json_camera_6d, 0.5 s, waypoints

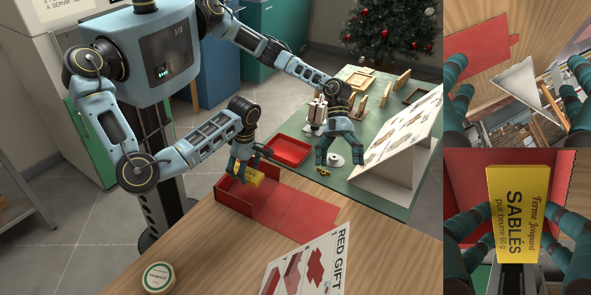R 70 74 897, 6 76 64, -57 55 -61, 44, tips 19 -29 130, 19 31 131, -19 31 131, -19 -30 131. L 353 42 879, -3 99 -12, 69 -6 -72, 98, tips 18 58 131, 19 -57 131, -19 -57 131, -19 57 131. Base. Camera 1578, -6 -76 -65
{"right": {"position": [0.070, 0.074, 0.897], "rotation": [0.818, 0.335, -0.468, -0.573, 0.553, -0.605], "gripper": 0.044, "thumb": [0.019, -0.029, 0.130], "index": [0.019, 0.031, 0.131], "middle": [-0.019, 0.031, 0.131], "ring": [-0.019, -0.030, 0.131]}, "left": {"position": [0.353, 0.042, 0.879], "rotation": [0.720, 0.103, 0.687, 0.694, -0.064, -0.717], "gripper": 0.098, "thumb": [0.018, 0.058, 0.131], "index": [0.019, -0.057, 0.131], "middle": [-0.019, -0.057, 0.131], "ring": [-0.019, 0.057, 0.131]}, "base": [0.000, 0.000, 0.000]}

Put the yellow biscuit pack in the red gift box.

{"right": {"position": [0.074, 0.105, 0.924], "rotation": [0.789, 0.362, -0.496, -0.611, 0.541, -0.578], "gripper": 0.030, "thumb": [0.019, -0.017, 0.128], "index": [0.019, 0.013, 0.126], "middle": [-0.019, 0.012, 0.126], "ring": [-0.019, -0.011, 0.126]}, "left": {"position": [0.353, 0.042, 0.879], "rotation": [0.723, 0.106, 0.683, 0.690, -0.061, -0.721], "gripper": 0.098, "thumb": [0.018, 0.058, 0.131], "index": [0.019, -0.057, 0.131], "middle": [-0.019, -0.057, 0.131], "ring": [-0.019, 0.057, 0.131]}, "base": [0.000, 0.000, 0.000]}
